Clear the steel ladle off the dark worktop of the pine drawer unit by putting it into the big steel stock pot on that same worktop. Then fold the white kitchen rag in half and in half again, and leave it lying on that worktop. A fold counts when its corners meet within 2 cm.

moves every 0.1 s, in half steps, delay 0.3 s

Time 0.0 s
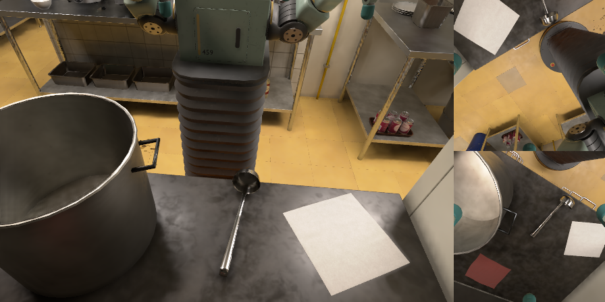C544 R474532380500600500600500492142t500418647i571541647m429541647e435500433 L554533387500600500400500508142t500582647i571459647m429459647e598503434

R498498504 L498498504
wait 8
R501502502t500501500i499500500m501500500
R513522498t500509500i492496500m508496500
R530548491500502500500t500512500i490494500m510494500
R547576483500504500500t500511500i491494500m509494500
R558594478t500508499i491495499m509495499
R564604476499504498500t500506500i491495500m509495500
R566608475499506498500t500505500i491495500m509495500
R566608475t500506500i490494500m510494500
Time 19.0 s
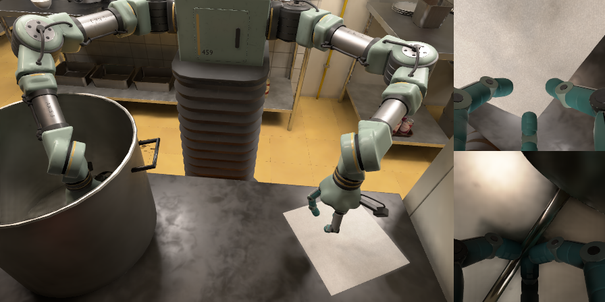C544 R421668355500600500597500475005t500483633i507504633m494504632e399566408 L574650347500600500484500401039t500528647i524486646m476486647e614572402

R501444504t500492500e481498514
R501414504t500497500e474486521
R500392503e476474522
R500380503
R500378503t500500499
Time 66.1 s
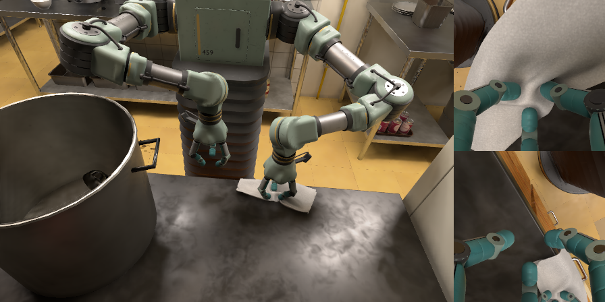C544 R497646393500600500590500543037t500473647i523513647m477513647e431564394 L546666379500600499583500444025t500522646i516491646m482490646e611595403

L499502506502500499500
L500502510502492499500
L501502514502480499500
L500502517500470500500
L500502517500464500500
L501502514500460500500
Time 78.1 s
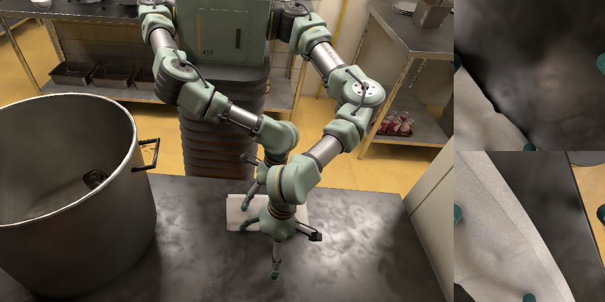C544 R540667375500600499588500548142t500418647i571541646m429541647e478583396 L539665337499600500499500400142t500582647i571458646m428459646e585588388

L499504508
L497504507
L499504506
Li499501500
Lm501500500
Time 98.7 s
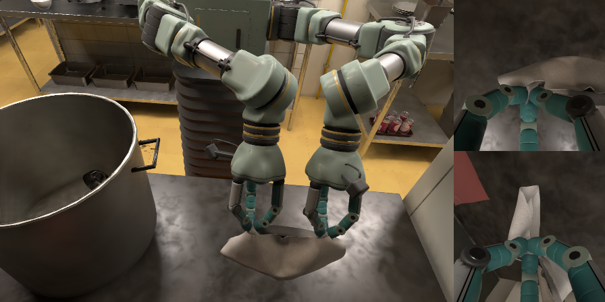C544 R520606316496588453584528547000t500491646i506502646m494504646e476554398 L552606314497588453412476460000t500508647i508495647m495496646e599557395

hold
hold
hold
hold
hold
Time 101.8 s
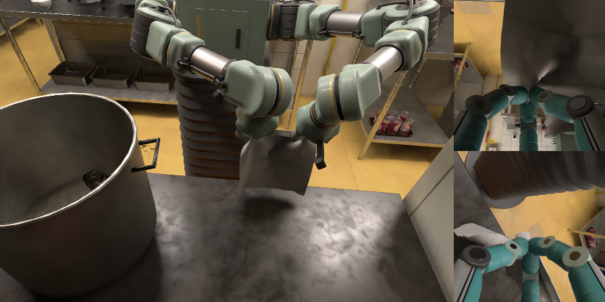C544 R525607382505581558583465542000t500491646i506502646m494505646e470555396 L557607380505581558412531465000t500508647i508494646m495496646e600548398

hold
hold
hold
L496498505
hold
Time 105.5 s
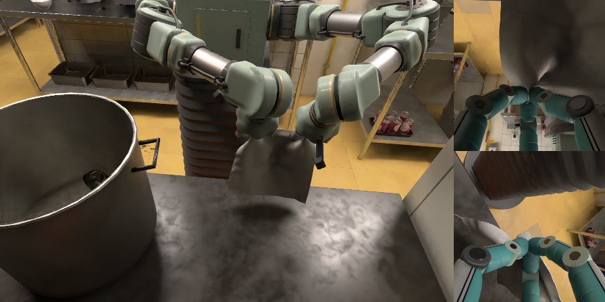C544 R525607382505581559583464542000t500491646i506502646m494505646e470556396 L557608380505581558412531464000t500507647i508495646m495496646e600549398

hold
R494498485488500501500 L496496481488500501500
R492496461477500502500 L494496457477500502500
R492494437462500502500 L492494437465500503500
R492494427458500503500 L491494425458500503500
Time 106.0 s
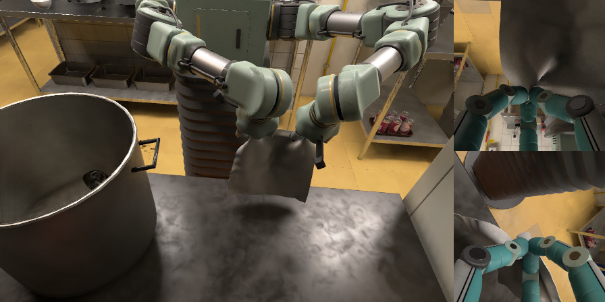C544 R525607382505581559583465542000t500491646i506502646m494505646e470556396 L557608380505581558412531464000t500507647i508495646m495496646e600549398

R490494421454500504500 L492494420454500504500
R490496421454500504500 L492494417454500504500
R489496419454500504500 L492494417454500504500
R490496418454500504500 L492494417454500504500
R490496418454500504500 L490496418454500504500
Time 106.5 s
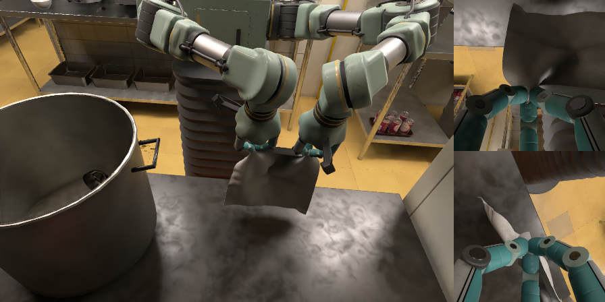C544 R524607365503594533584480551000t500491646i506502646m494505646e473552398 L556607363503594533411518457000t500508647i508495646m495496646e599547398

R492496420452500502500 L490496418454500504500
R489496419452500502500 L490496418454500504500
R489496419452500502500 L490496418454500504500
R490498421454500504500 L492496420454500504500
R491500425454500504500 L492500424454500504500
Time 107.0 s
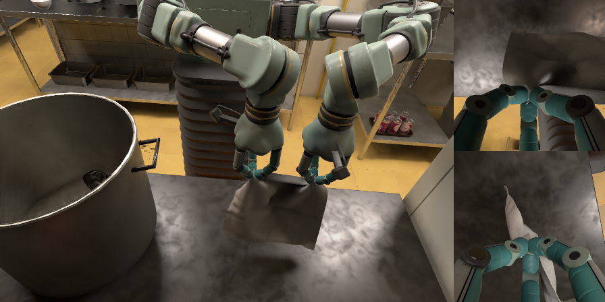C544 R522607345500600498584501554000t500491646i506502646m494505646e474550399 L554607342501600498411500454000t500508647i508495646m495496646e600549398

R493506439454500504500 L494506437452500505500
R494516460456500504500 L495516459456500504500
R498540497478500501500 L498538497477500502500
R502562533502500499500i466484468 L499560533500500500500
R502576560515500497500t500528480m533478467 L503576559516500498500
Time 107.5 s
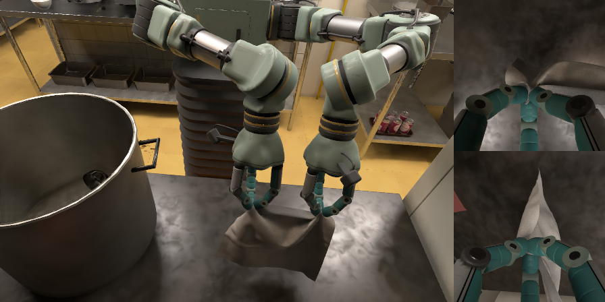C544 R521608327497593463584523550000t500491646i506501646m494505646e472550398 L553608324498593463411481457000t500508647i508495646m495497646e602554397

R502578575520500498500 L504580574522500499500
R504578584520500498500 L505578583522500499500
R505578585520500498500 L504578584520500498500
R505578585520500498500 L506578584520500498500
R504580584522500499500 L505580583520500498500
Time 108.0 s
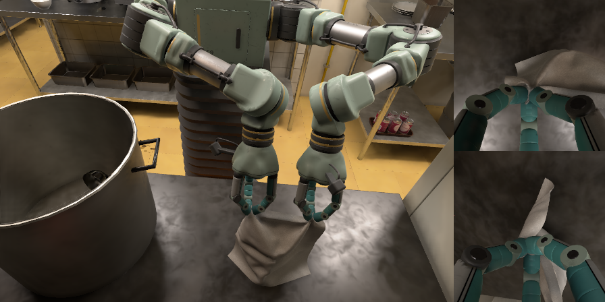C544 R522623335498594465584521551000t500492646i506498645m495506646e466554396 L554623333498594466412482457000t500508647i508495646m495497646e607561399

R504580581522500499500 L506580580520500498500
R504580581520500498500 L506580580520500498500
R504580581520500498500 L504580581520500498500
R504578581520500498500 L505580583522500499500
R505576583520500498500 L505574583522500499500
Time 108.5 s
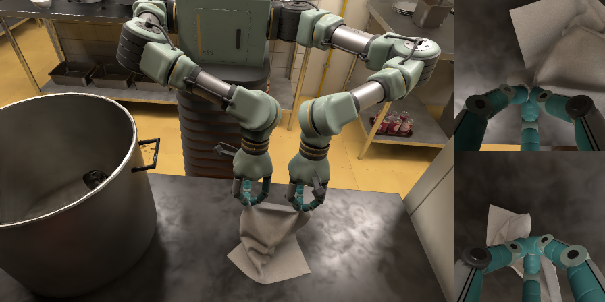C544 R523642354499598480584512553000t500492646i506498645m495506646e462562393 L555642351499598480411490455000t500507647i508495646m495498646e612569401

R505570583520500498500 L505570583520500498500
R503558576516500498500 L505558575516500498500
R502546568512500499500 L503546569512500499500
R501532556 L503530555
R502520543 L502520543
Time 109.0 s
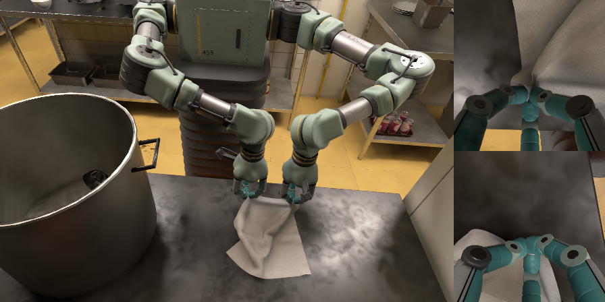C544 R525659372500600496584502554000t500492646i506498645m495506646e461574392 L557659370501600496411499454000t500507647i508495646m495498646e615578403

R501508526 L500508524
L499502513
R498498504
hold
hold
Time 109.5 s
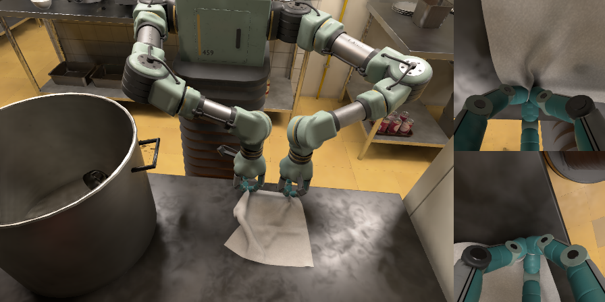C544 R525665382500600500584500554000t500492646i506498645m495506646e461579392 L557665380500600500411500454000t500507647i508495646m495498646e617583406

hold
hold
R500496500
L498496501
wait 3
R498480497504496499500 L499480498504500499500
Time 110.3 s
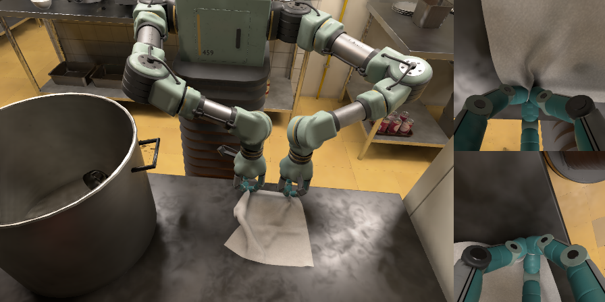C544 R525665382500600500584500554000t500492646i506498645m495506646e461579392 L557666379501600500411501454000t500507647i508495646m495498646e618583406

R497460492510492497500 L497460492509500499500
R496436484516486496500 L497438485516500498500
R493424480520484493500 L495426479519500499500
R494418475521482495500 L495422472523500498500
R495416472523480494500 L494420467523500498500
R496418471523480494500 L496422464523500498500
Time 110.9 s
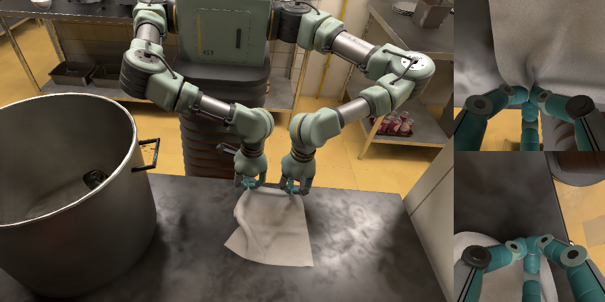C544 R525658380502600507581495559000t500492646i506498645m495506646e460576392 L557659378501600507411504454000t500507647i508495646m495498646e617580405

R497420468523480494500 L496424461523502498500
R494422465521480495500 L494430457523502498500
R496424464521480495500 L492434454520500498500
R495432466518482494500 L493442456518500497500
R495442472516484496500 L495450462516500498500
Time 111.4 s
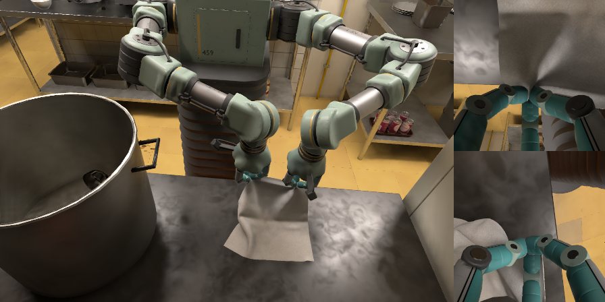C544 R525640373504597524571480568000t500492646i506498645m495506646e461568393 L557642370502597525411513456000t500507647i508495646m495498646e610569400

R495454479512488496500 L496462471513500498500
R497466485510492497500 L496472481509500499500
R498480497 L497482490
R497490502502498499500 L499490498502500499500
hold
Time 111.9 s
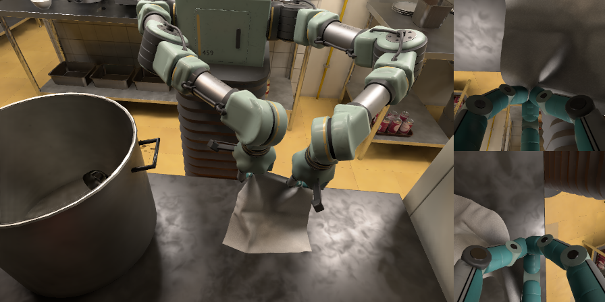C544 R524627366503593537561469572000t500492646i506499645m495506646e473564395 L556631361503593537411520458000t500507647i508495646m495498646e598562394

hold
hold
L497498502
hold
R494498509
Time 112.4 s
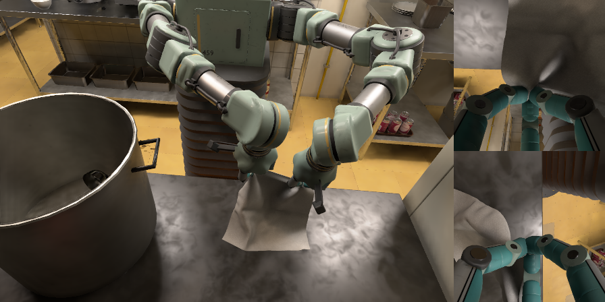C544 R524625365504592539560467573000t500492646i506499645m495506646e477564396 L556629360504592539412521458000t500507647i508495646m495498646e596560393

R494498512
hold
hold
hold
hold
hold
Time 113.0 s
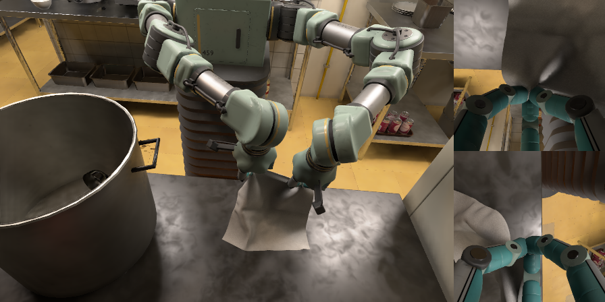C544 R524625365504592539560467573000t500492646i506499645m495506646e475563396 L556629360504592539412521458000t500507647i508495646m495498646e595561393

R500516520501504502500 L501512519
R501534536502508503500 L504526536502500499500
R505550551504510505500 L507542551503500500500
R506556557502512506500 L509548557503500500500
R507560561502514506500 L510554562503500500500
R507562561504514505500 L510554565504500499500
R507562561504514505500 L508554563
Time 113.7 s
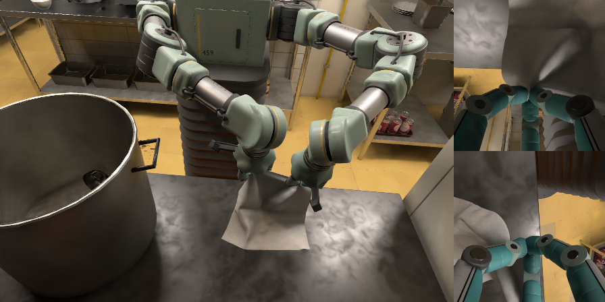C544 R525632371503592540564467569000t500492646i506499645m495506646e472565395 L557635366504592540412522459000t500507647i508495646m495498646e599563394

R509562560505514506500 L508554563
R510562562505514506500 L510554562503500500500
R510560562505516506500 L513556562
R513560562502514506500 L514556561504500499500
R513558562502514506500 L514554561
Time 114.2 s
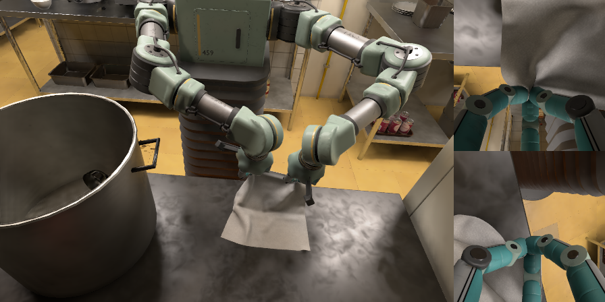C544 R527646384503591542573469561000t500492646i506499645m495506646e466574393 L559648379504591542412523459000t500507647i508495646m495498646e607571398

R514554561504514505500 L515550558504500499500
R514546557504514505500 L513544555
R511536546502510503500 L510534545
R507524537502508503500 L507522534m534518467
R502512523 L502510520
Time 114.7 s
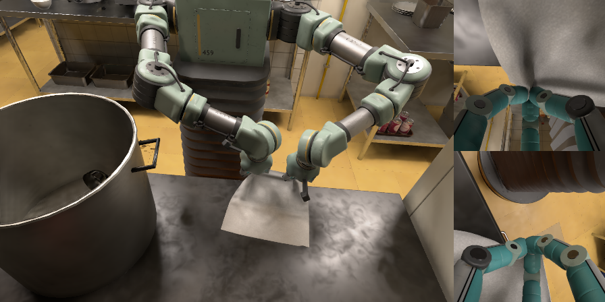C544 R531660397504590544581471551000t500492646i506499645m495506646e465584393 L563660392504589544412524460000t500507647i508495646m495498646e614580402

L501502512
hold
hold
hold
hold
